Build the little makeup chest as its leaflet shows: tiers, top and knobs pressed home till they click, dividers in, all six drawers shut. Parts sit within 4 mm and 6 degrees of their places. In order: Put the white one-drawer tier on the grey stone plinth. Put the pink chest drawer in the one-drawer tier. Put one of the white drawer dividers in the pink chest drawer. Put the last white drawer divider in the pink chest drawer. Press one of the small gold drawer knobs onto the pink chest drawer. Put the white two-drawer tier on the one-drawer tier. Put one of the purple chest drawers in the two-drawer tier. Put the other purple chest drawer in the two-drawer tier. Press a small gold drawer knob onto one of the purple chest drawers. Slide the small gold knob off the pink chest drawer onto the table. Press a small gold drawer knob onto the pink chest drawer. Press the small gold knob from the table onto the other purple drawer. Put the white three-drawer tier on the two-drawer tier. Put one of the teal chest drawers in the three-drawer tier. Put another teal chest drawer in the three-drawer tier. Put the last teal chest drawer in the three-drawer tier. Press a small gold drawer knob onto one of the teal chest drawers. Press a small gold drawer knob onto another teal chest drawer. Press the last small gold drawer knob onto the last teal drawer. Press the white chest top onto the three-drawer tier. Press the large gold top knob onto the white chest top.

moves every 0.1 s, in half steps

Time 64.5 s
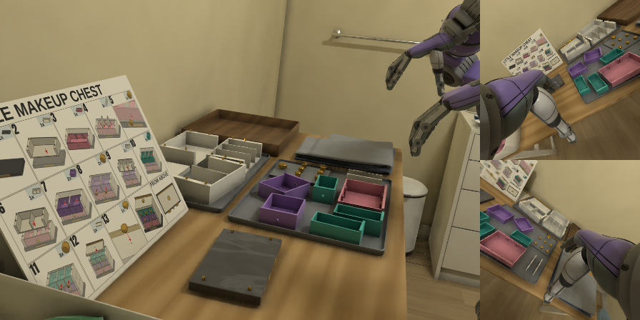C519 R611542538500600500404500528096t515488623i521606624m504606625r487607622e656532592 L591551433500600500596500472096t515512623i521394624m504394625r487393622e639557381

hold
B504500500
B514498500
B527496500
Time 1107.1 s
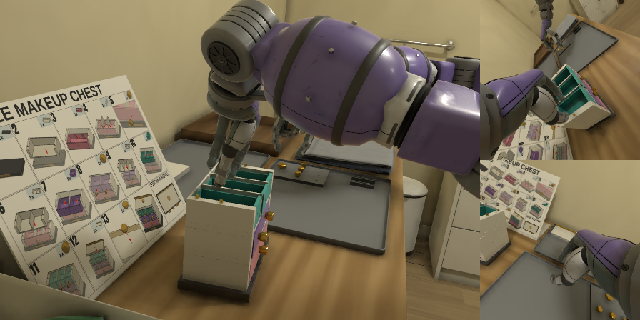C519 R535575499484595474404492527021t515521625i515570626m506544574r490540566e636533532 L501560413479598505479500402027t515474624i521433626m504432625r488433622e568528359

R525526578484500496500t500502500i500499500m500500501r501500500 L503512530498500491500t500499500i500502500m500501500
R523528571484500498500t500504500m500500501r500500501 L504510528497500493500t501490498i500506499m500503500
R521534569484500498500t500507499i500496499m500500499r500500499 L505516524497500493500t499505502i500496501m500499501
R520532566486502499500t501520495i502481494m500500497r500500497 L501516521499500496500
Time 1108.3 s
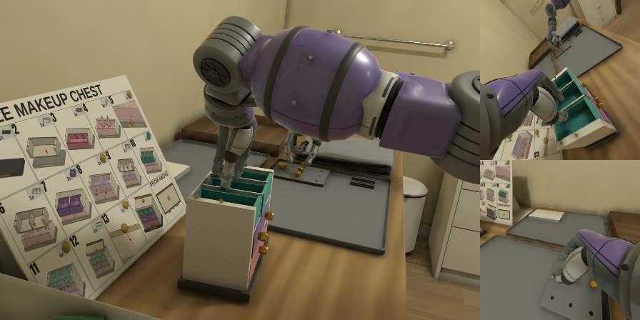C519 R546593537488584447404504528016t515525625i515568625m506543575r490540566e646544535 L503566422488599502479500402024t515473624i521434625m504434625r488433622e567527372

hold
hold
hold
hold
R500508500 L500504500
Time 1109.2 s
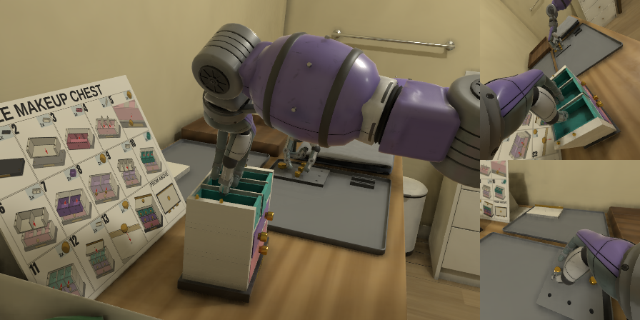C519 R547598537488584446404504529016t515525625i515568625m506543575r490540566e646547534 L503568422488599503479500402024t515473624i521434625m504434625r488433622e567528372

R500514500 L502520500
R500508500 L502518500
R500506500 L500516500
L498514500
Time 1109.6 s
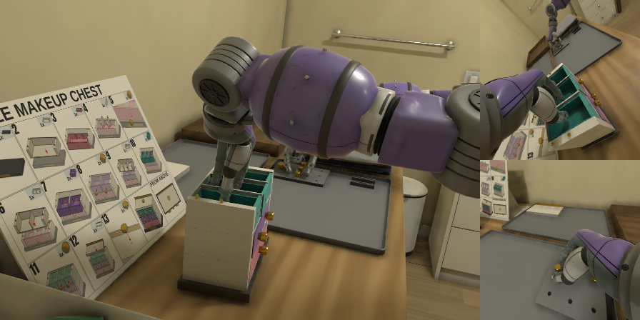C519 R547600537487584447404504529016t515525625i515568625m506543575r490540566e645548534 L503572422488599502479500402024t515473624i521434625m504434625r488433622e567531371

L500510500
L500504500
hold
hold
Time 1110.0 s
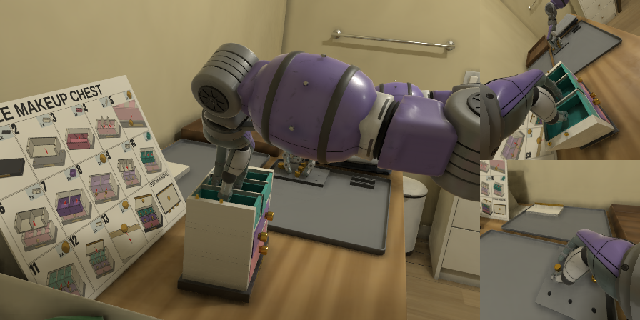C519 R547600537487584447404504529016t515525625i515568625m506543575r490540566e645548534 L503573422488599503479500402024t515473624i521434625m504434625r488433622e567531371

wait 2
R501500502t501507500i500497501
hold
Rt500506500i500495500
Rt500505500i500493500
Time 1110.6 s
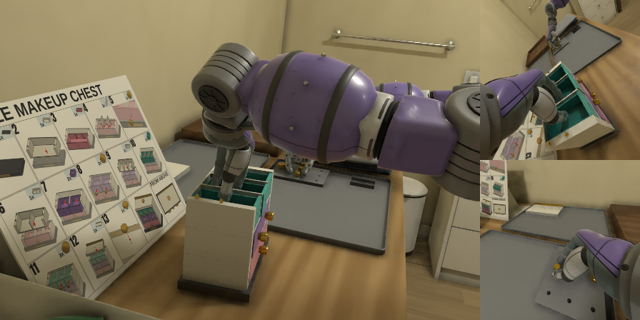C519 R547600538487584447404504529007t515532625i515564626m506543574r490540566e645548534 L503573422488599503479500402024t515473624i521434625m504434625r488433622e567531371

Rt499505500i500493500
Rt500505500i501494500
Rt500502499
Rt501509497i502490497m500500499r500500499
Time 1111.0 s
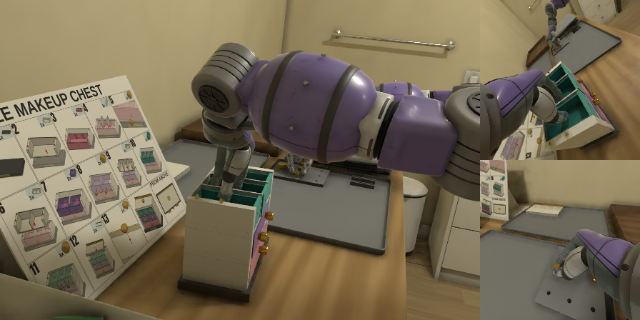C519 R547600538487584447404504529003t515534625i516560626m506543574r490540566e645548534 L503573422488599503479500402024t515473624i521434625m504434625r488433622e567531371

Rt502517494i503482493m500500497r500500497
Rt503522491i504478490
Rm500500497r500500497
R500500500500500502500t503522491i499479490m500500497r500500497
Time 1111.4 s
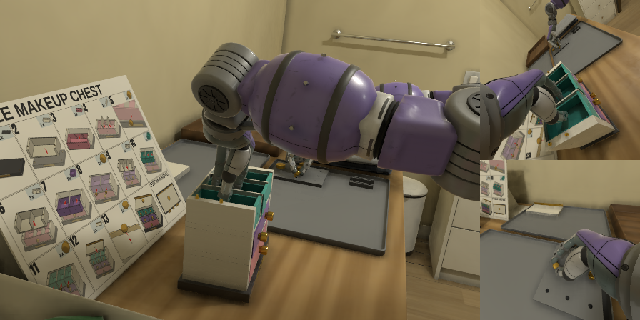C519 R547600538487584447404504529000t510540622i529553624m506543571r490540563e645548534 L503573422488599503479500402024t515473624i521434625m504434625r488433622e567531371

Rt508519493i491481491m500500497
Rt509515495i493483493m500500497r500500497
hold
Rt505507498i499493497m500500497r500501497
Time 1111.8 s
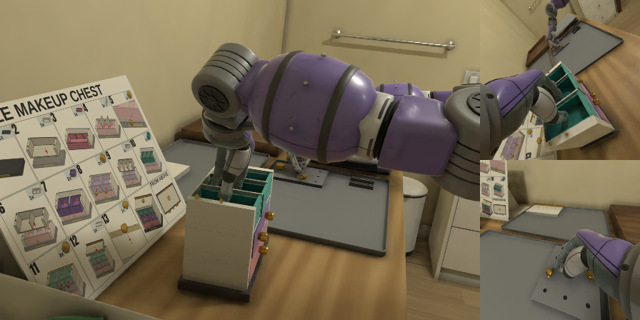C519 R547601538487583446404503529000t512549619i522544621m506544568r490540559e646548534 L503573422488599502479500402024t515473624i521434625m504434625r488433622e567531371

Rt505506498m500500497
Rt503492505i495507504m500500507r500500507
Rt505493505
Rt506496504i498505503
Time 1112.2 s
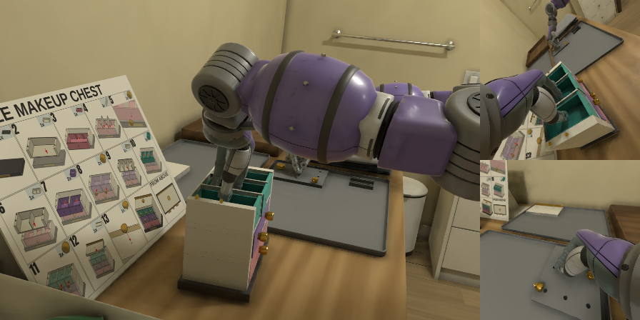C519 R547600538487583446404503529000t508546622i518547624m506543573r490540565e646548534 L503573422488599503479500402024t515473624i521434625m504434625r488433622e567531371

Rt508501500i500499499m500500501
Rt509510496i502490495m500500497r500500497
Rt509516493i503483492r500500497
Ri502485493m500500497r500500497
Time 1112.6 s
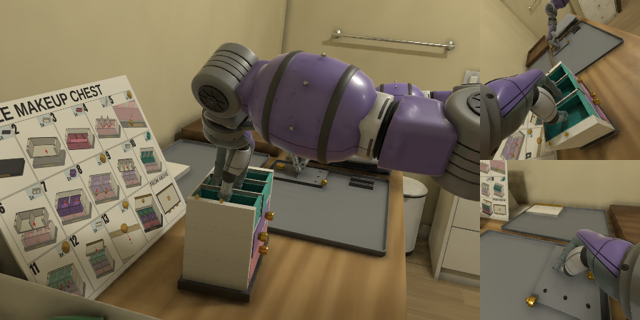C519 R547600538487583446404503529000t509549621i519544623m506543571r490541563e646548534 L503573422488599503479500402024t515473624i521434625m504434625r488433622e567531371

Rm500500497r500500497
Rm500500497
Rt509515494i502487493m500500497r500500497
Rt509515495m500500497r500501497
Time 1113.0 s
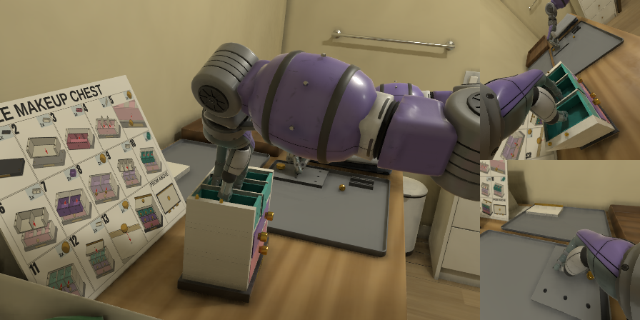C519 R547601538487583446404503529000t508550621i519542622m506544568r490541559e646548534 L503573422488599503479500402024t515473624i521434625m504434625r488433622e567531371

Rm500500497
Rm500500497r500501498
Rt509514494i502488494m500500497r500501498
Rt509513495i502489495m500500497
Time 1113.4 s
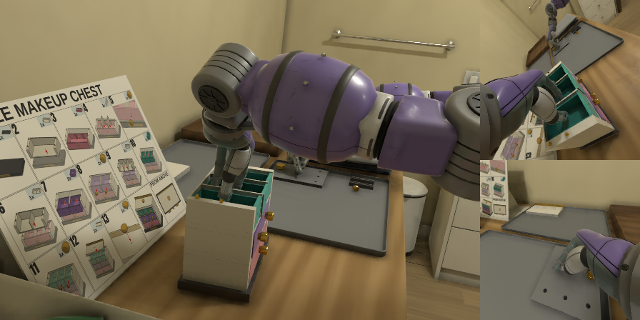C519 R547600538487583446404503529000t508551621i518542623m506545566r490542557e646548534 L503573422488599503479500402024t515473624i521434625m504434625r488433622e567531371

Rt509512495i502490495r500501499
Rt507493503i498508502m500499502r500499503
Rm500498505r500498506
Rt509515494i502487494m500499506r500498506
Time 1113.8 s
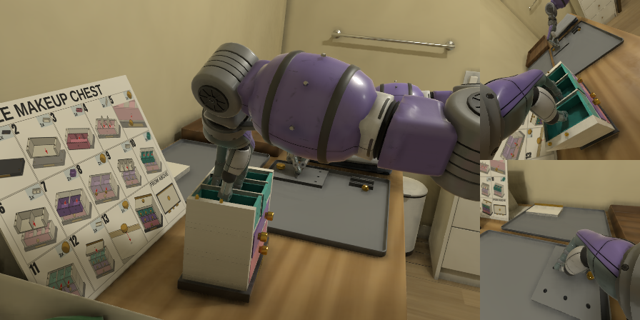C519 R547600538487583446404503529000t507548622i518544623m506544568r490541560e646548534 L503573422488599503479500402024t515473624i521434625m504434625r488433622e567531371

Ri503486493m500500501r500500501
Rm500500497r500501497
Rt507493503i498509503m500500499r500501499
Rt509514494i502491495r500500501
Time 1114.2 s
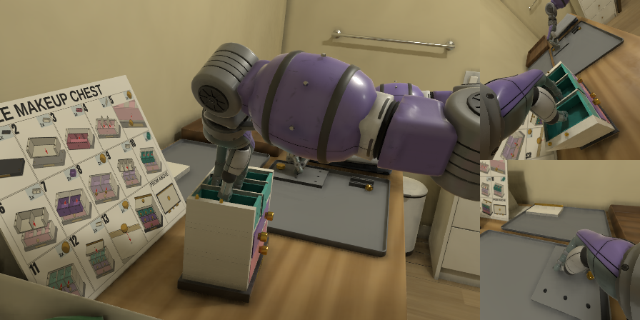C519 R547600538487583446404503529000t508550621i518541622m506544568r490542560e646548534 L503573422488599503479500402024t515473624i521434625m504434625r488433622e567531371

R500498500t509513494i502491495m500499500r500500501
R500494500t508505498i500498499m500499501r500500501e501488504
R500488500t507487503i498516504m500500502r500499503
R500480502t505476504i496528505r500499505
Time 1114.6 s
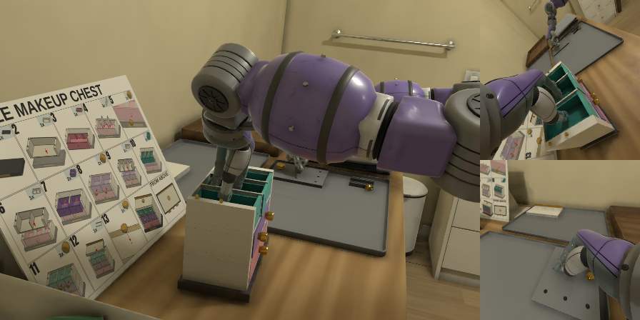C519 R547599538487583446404503529000t508550620i519540620m506544569r490541563e646546535 L503573422488599502479500402024t515473624i521434625m504434625r488433622e567532371

R501476502t505475504i496527505m500500502
R503476507i497525505m500499505
R503480513t504491501i499509501m500500502r500500501
R505486522m500500502
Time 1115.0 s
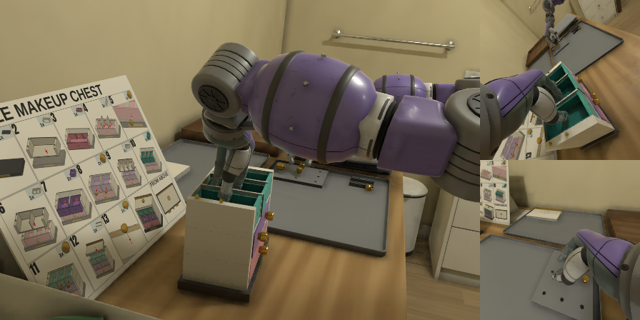C519 R547594540487583447404503529014t514526624i515567626m506544573r490540566e647544535 L503573422488599503479500402024t515473624i521434625m504434625r488433622e567531371

R506490528m500500501
R508492535501500502500
R510494537
R510500535
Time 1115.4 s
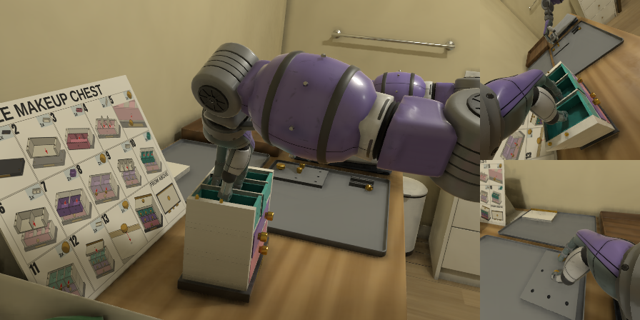C519 R549593547486584447404502529015t515525624i515568626m506544574r490540566e646544535 L503573422488599503479500402024t515473624i521434625m504434625r488433622e567532371

R509502531
R509506531500500502500
R508508527
R507506522
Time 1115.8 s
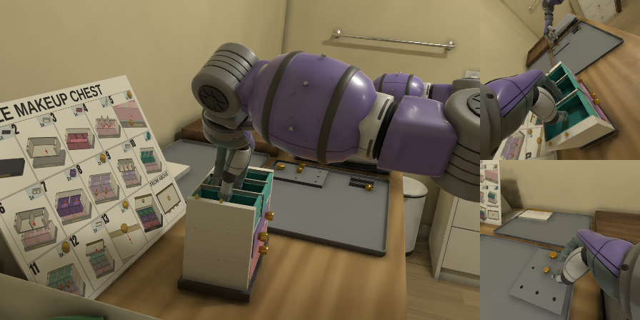C519 R551594553485583447404501529015t515525624i515568626m506544574r490540566e644545534 L503573422488599502479500402024t515473624i521434625m504434625r488433622e567532371

R505504513
R503502507502500500500
hold
hold
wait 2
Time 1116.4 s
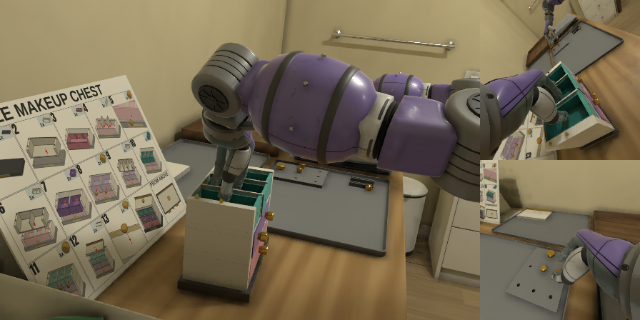C519 R552594555485584447404501529015t515525624i515568626m506544574r490540566e643546534 L503573422488599503479500402024t515473624i521434625m504434625r488433622e567532371

R500506502
R500512502
R500520502
R500522500
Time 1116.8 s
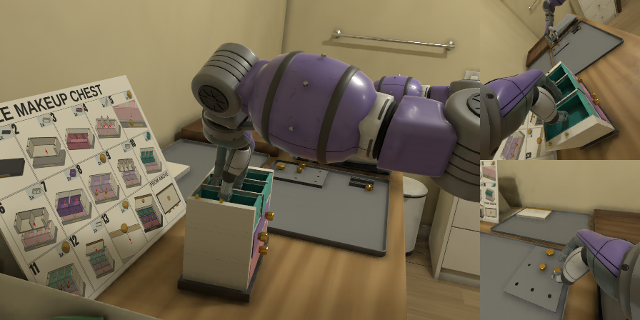C519 R552597555485584447404501529015t515525624i515568626m506544574r490540566e642547533 L503573422488599503479500402024t515473624i521434625m504434625r488433622e567532371

R500518500
R500514500
R500510500
R500508500
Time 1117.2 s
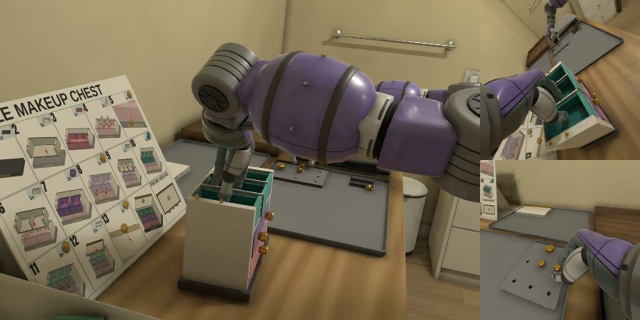C519 R552600555485584447404501529015t515525624i515568626m506544574r490540566e641548532 L503573422488599503479500402024t515473624i521434625m504434625r488433622e567532371

R500506500
R498504500
hold
R500500500
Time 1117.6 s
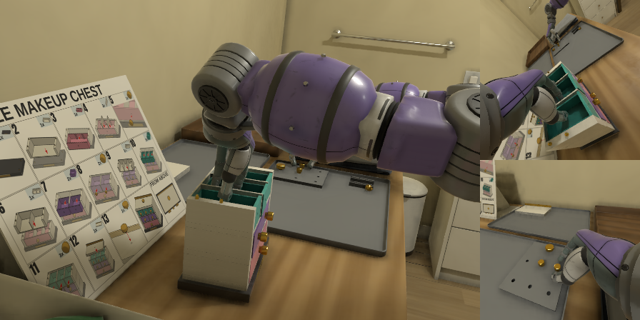C519 R551601555485584447404501529015t515525624i515568626m506544574r490540566e641549532 L503573422488599503479500402024t515473624i521434625m504434625r488433622e567532371

hold
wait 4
R500500498
hold
hold
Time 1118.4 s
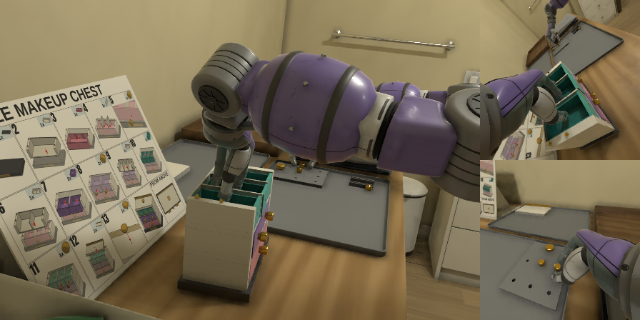C519 R552601555485584447404501529015t515525624i515568626m506544574r490540566e641549532 L503573422488599503479500402024t515473624i521434625m504434625r488433622e567532371

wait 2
Rt500505500i500494500
hold
Rt500505500i500493500
Rt500504500i501493500
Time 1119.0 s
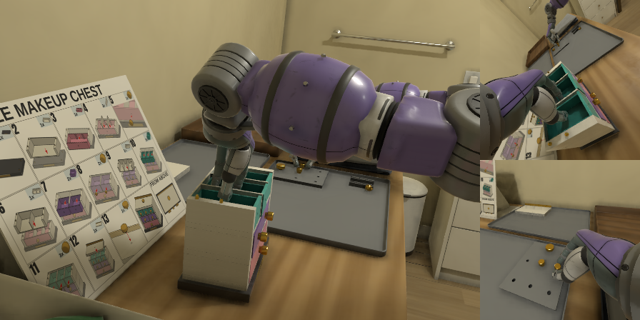C519 R552601555485584447404501529007t515530624i515561626m506544574r490540566e641549532 L503573422488599503479500402024t515473624i521434625m504434625r488433622e567532371

Rt500504500i501494500
Rt500504500i501493500
Rt500502499i501496498
Rt500507498i501492497m500500498r500500498
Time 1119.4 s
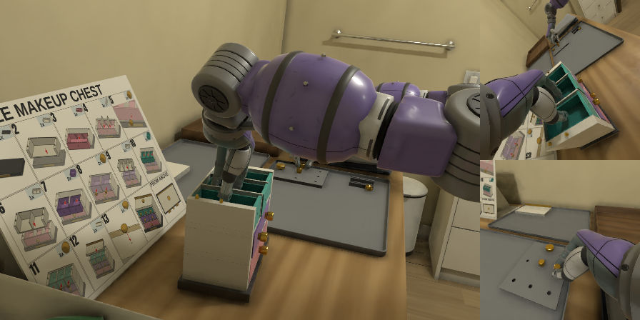C519 R552601555485584447404501529004t515531625i516557626m506544574r490540566e641549532 L503573422488599503479500402024t515473624i521434625m504434625r488433622e567532371

Rt501511496i502490495m500500497r500500497
Ri501491497m500500497
Rt501511497i501490497m500500497r500500497
Rm500500497r500500497
